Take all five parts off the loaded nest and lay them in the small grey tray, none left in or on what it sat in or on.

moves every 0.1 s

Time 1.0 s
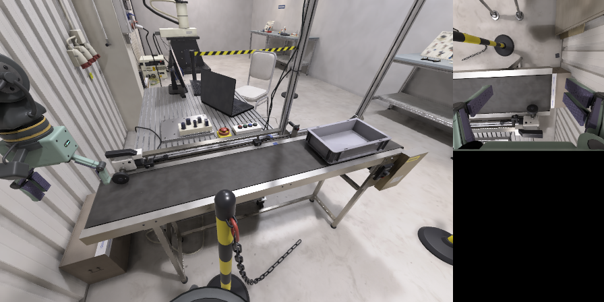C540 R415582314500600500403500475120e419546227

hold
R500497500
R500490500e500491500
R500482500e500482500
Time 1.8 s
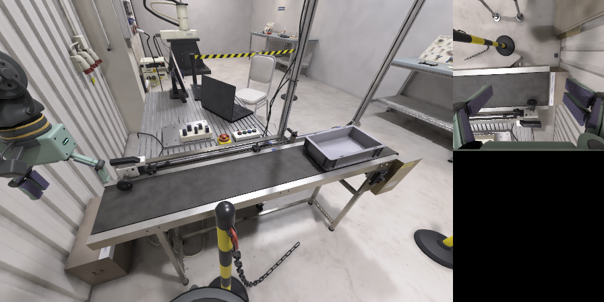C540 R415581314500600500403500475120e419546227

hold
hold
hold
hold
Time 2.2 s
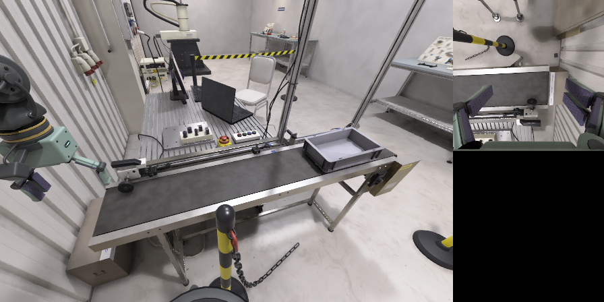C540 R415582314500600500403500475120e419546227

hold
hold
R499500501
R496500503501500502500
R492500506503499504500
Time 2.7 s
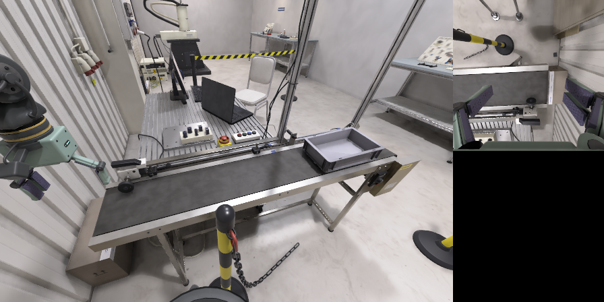C540 R414582315498600501403499475120e419546227

R488499509505499506500
R484498512506498508500
R479497515507498510500
R474495518509498512500
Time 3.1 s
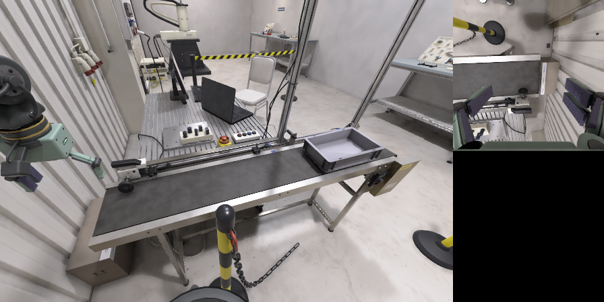C540 R406582320486599510405489472120e418546227

R470492520511498514500
R467488522512499516500
R465483524513500518500
R462477527514500521500
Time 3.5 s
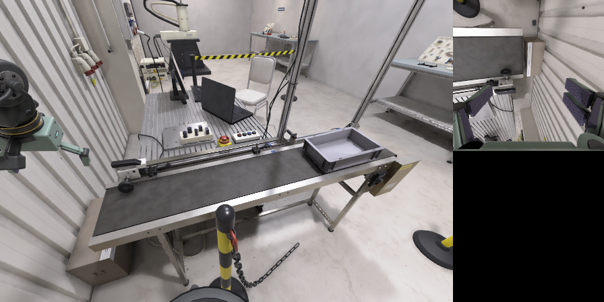C540 R392576329464590525410473467120e418547227

R461471527515501523500e502497499
R461464527515502525500
R461456527516503527500
R465449528516505529500
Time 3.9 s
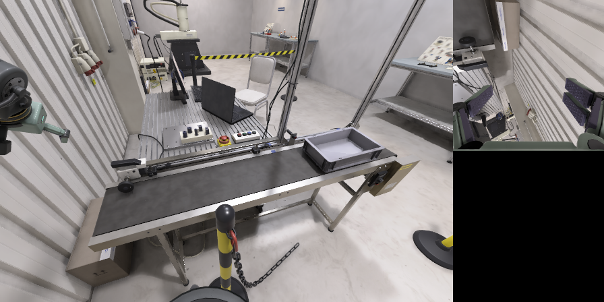C540 R376560341437565543422450462120e419546228

R471443527515507531500e500501498
R480439525514508532500e501499497
R488434524513510533500e501500497
R496432523512512534500e500502498
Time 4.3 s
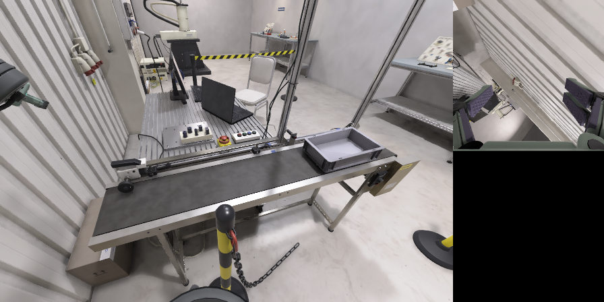C540 R368534351424523561445427459120e419545227

R506432521510512536500e499503498
R517435520508513537500e499503498
R528441519505514537500e499502499
R536447518503514538500e498504499
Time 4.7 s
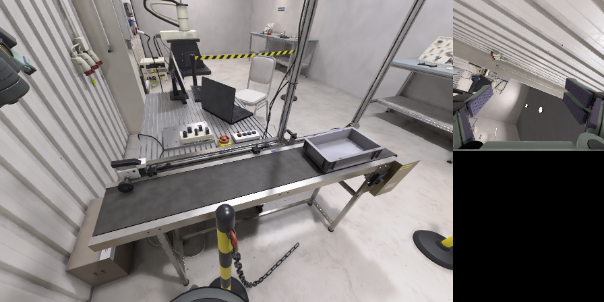C540 R376508360436480574481411459120e419545227

R543456516500514538500e498504499
R548467516497514537500e498505499
R551478515495513537500e498505500
R552489514493512537500e497506500
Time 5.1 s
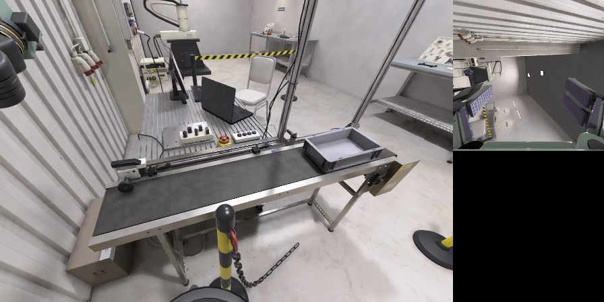C540 R396495366469459586523409465120e419545227

R549501514490510536500e497505500
R544511513488508535500e498504501
R539520512487507534500e498504501
R533527511485506533500
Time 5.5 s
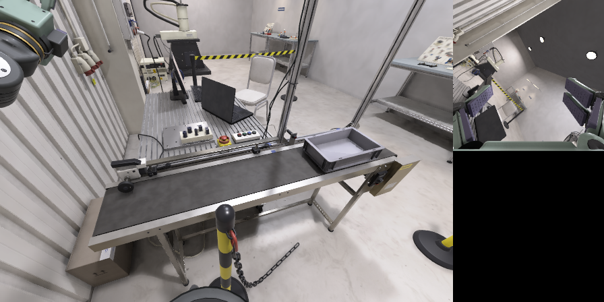C540 R414501372497467594562425475120e419546227

R524532509485503531500
R516534507485501529500e499503500
R509535506485500527500e499502501
R501536504484498526500e499502501
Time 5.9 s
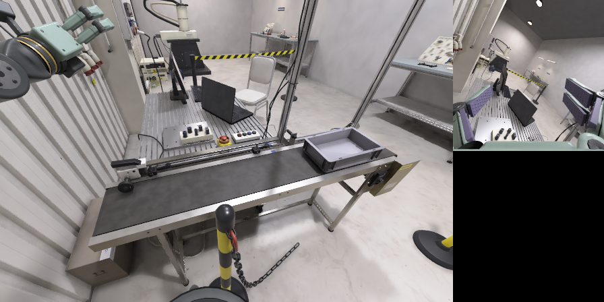C540 R419515375507490599588453489120e419546227

R496534502485497524500e499502501
R491530501487496521500e499501501
R488527500488495519500e500499501
R485523498488494517500e500500501
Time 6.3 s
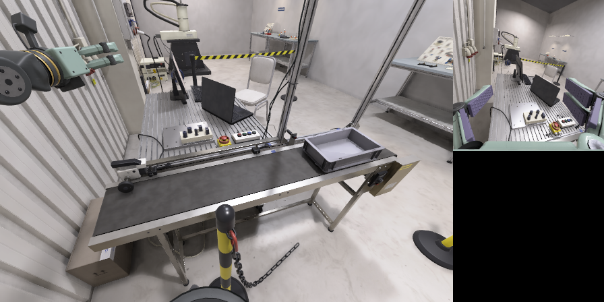C540 R415528375501510600598481501120e418547227

R484521497489494516500e500500500
R484517497491495514500e500499500
R485514497493495512500e500499500
R486511496494495510500e501499499
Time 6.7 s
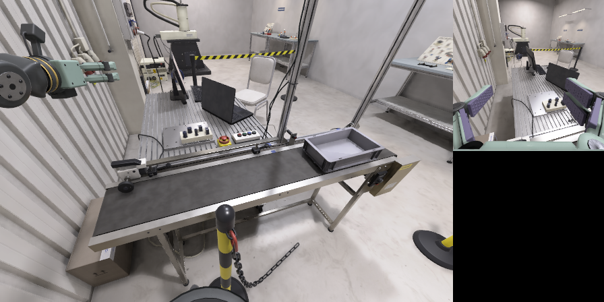C540 R409534373490521597600501510120e418547227

R489507497495496508500e501499500
R491505497496497505500e500499501
R494503498497498503500e500499501
Re500500500
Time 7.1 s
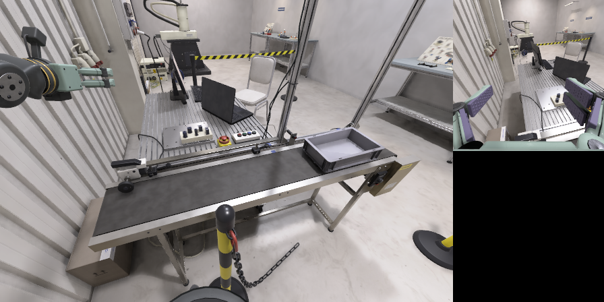C540 R405536372485525596599509513120e418547227

hold
hold
hold
Re496508503
Re491518506
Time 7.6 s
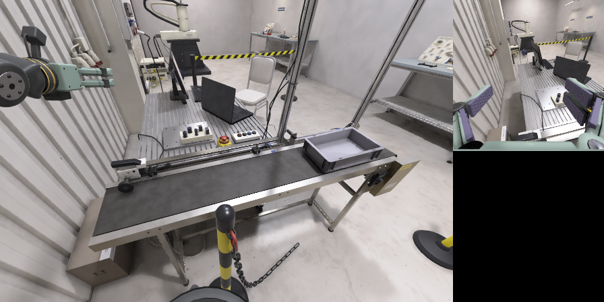C540 R405536372485525596599509513120e418548227

Re489523508
hold
hold
hold
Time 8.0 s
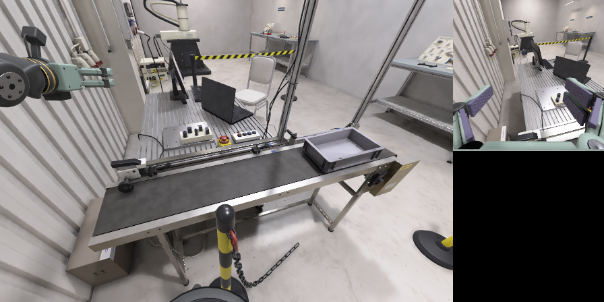C540 R405536372485525596599508513120e415554230

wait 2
B500499501
B499494502
B499488505
B498482507
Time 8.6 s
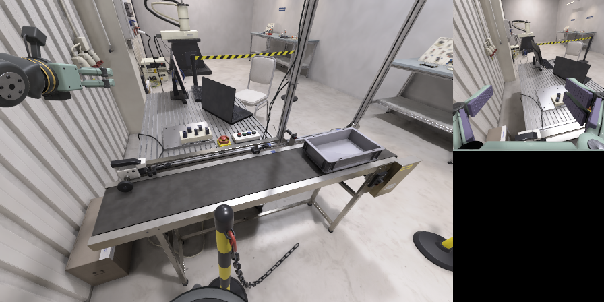C540 R405536372485525596599508513120e415554229

B498476510
B497470512
B497466514
B497463515
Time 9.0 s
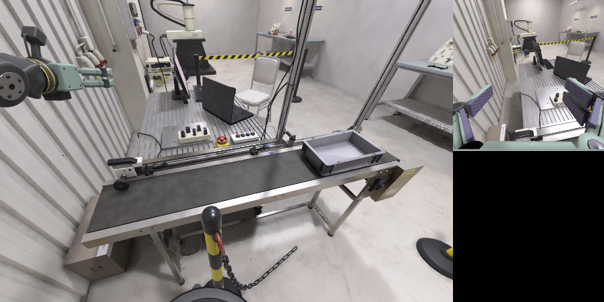C540 R405536372485525596599508513120e415554229

B497460516
B496457517
B496456518
B496458517
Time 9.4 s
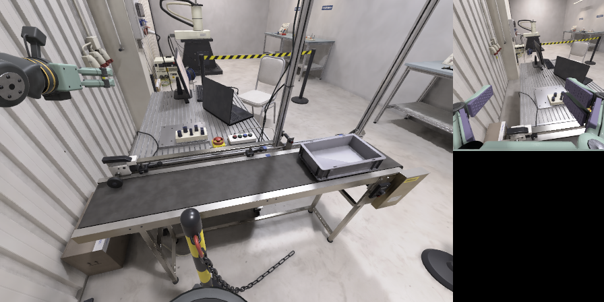C540 R405536372485525596599509513120e414554229

B497458517
B497461516
B497463515
B497467514
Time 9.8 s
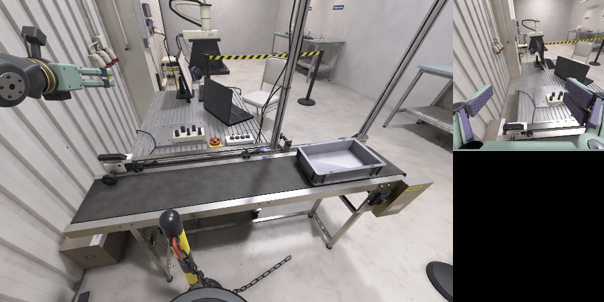C540 R405536372485525596599509513120e415554229

B497472512
B498477509
B498483507
B499489505
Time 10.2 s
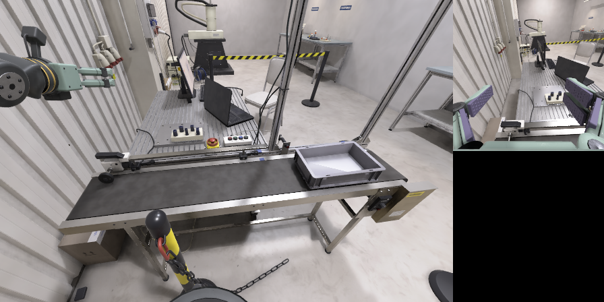C540 R405536372485525596599509513120e415554229

hold
B501497501
B504493503
B507486507
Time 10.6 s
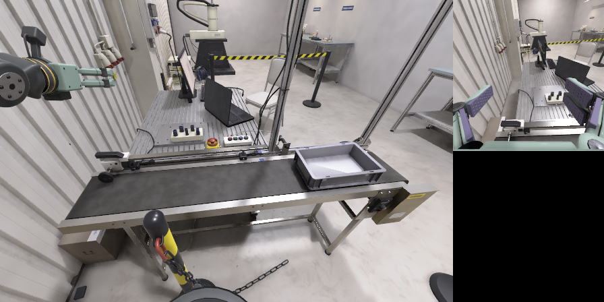C540 R405536372485525596599508513120e415554230

B510479509
B512473512
B515469514
B517466516
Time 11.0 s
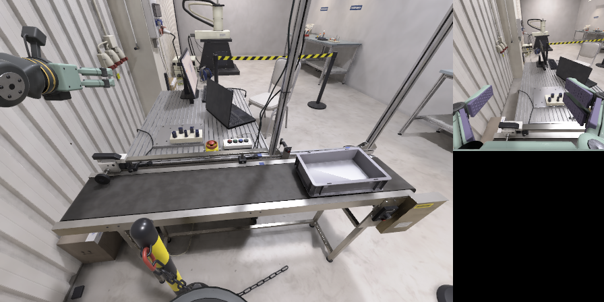C540 R405536372485525596599508513120e415554230

B519463517
B520460519
B521458520
B521457520
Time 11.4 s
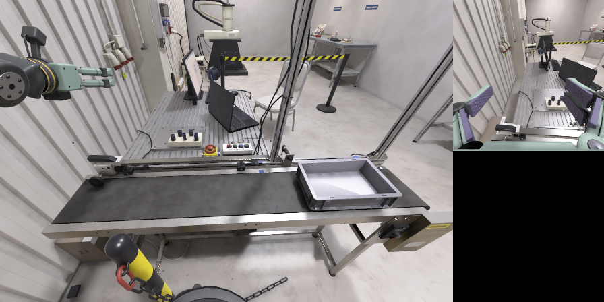C540 R405536372485525596599509513120e415554229

B521457520
B521458520
B520460519
B519462518
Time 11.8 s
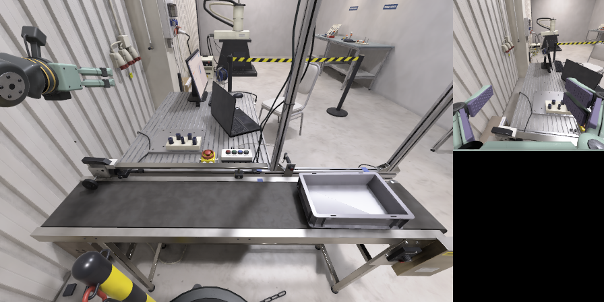C540 R405536372485525596599508513120e415554229

B517465516
B515470514
B513474512
B510479510
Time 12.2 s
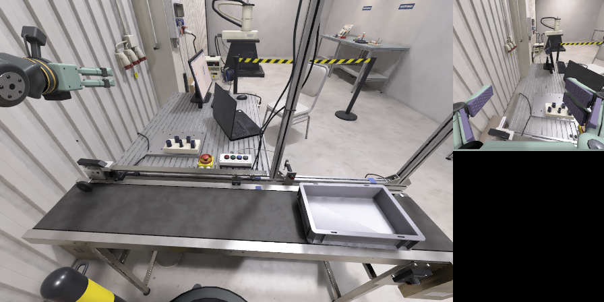C540 R405536372485525596599509513120e415554229

B507485507
B505491504
hold
hold
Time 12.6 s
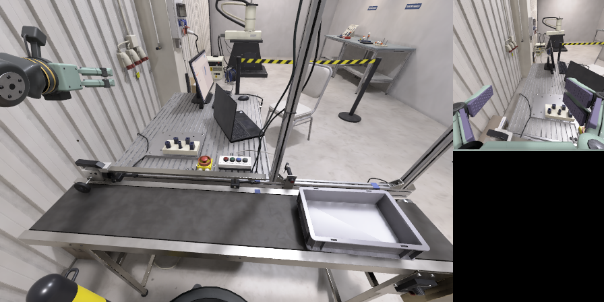C540 R405536372485525596599509513120e415554229

hold
hold
hold
hold
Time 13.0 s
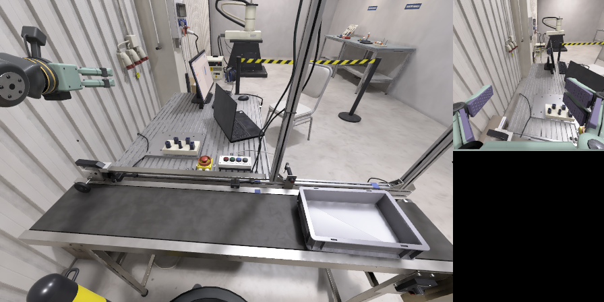C540 R405536372485525596599509513120e415554229

hold
R507509505497501500460
R515520512493501499460
R523531519490502499460
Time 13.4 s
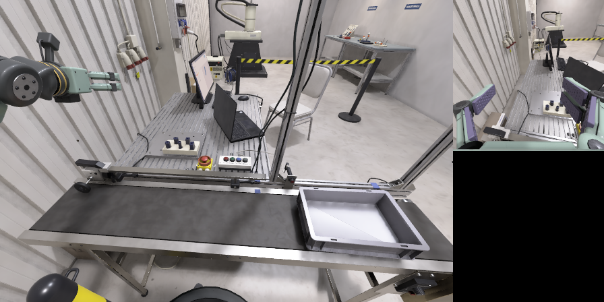C540 R409542376486531594599508512110e415552232

R528538522487502498460e498496528
R531541524486502498460e496502535
R531542525486502498460e498500537
R531543524485502498460
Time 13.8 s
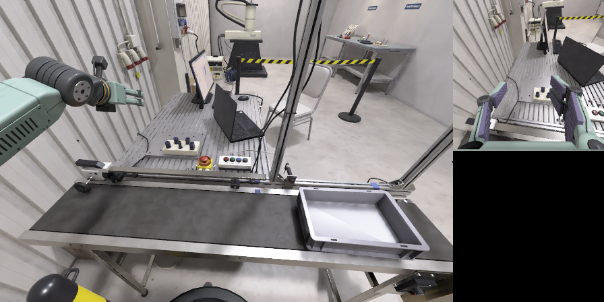C540 R422559386490549586599507507074e414552245

R532542524485503498465e502501541
R532543524485503499500e501511545
R530543524486502498500
R531544524485502498500
